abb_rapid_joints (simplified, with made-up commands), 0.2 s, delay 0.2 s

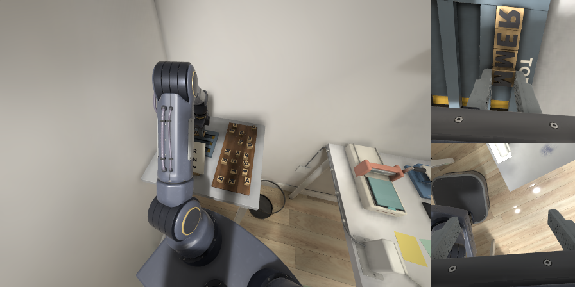R joints 33 -6 16 69 -19 110 -25, 296 -419 1235, 0 0 -100, 0 -100 0, 110. L joints 9 36 -28 88 -1 48 82, 458 445 842, 0 0 -100, 93 38 0, 27. Torso joints 477. Base. Head 36 52. Camera 33 44 1484, 50 36 -79, 59 -81 0
T_ROB_R: MoveAbsJ [33.0,-6.3,15.9,68.8,-18.5,110.3,-24.7], v10, fine, tool0;
T_ROB_R: g_MoveTo 110.0;
T_ROB_L: MoveAbsJ [9.3,36.0,-28.4,88.4,-1.2,48.1,81.5], v10, fine, tool0;
T_ROB_L: g_MoveTo 27.1;
Set_torso [476.7];
Set_base [0.0,0.0,0.0];
Set_head [36.1,51.9];

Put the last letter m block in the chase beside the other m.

T_ROB_L: MoveAbsJ [9.9,36.6,-28.2,88.5,-0.9,47.3,81.1], v20, fine, tool0;
T_ROB_L: g_MoveTo 22.2;
Set_base [0.1,0.0,0.0];
Set_head [36.0,51.9];
